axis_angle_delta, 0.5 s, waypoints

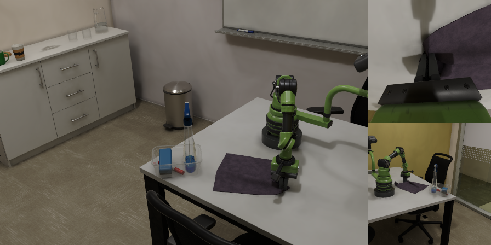R 306 191 15, 1 0 -100, 37 -93 0, 3. Camera 1471 820 960, -64 -62 -46, -67 74 -6

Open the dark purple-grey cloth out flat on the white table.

position: 0.3 0.4 1.3; rotation: -0.10 0.15 -0.98 3.1; gripper: 0.4
